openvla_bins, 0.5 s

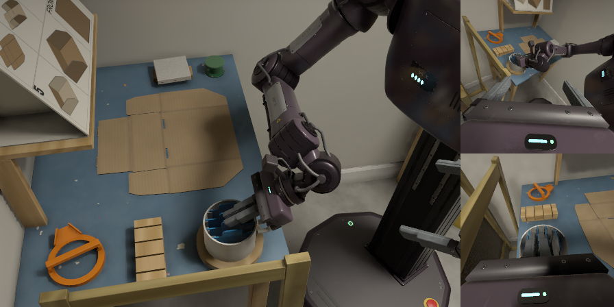R 1 130 923, -82 46 34, -15 -75 65, 7. L 286 66 659, -59 -11 80, 57 -76 31, 110. Camera 903, 1 -66 -76

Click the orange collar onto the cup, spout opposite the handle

61 123 113 129 113 113 19 128 128 128 128 128 128 255
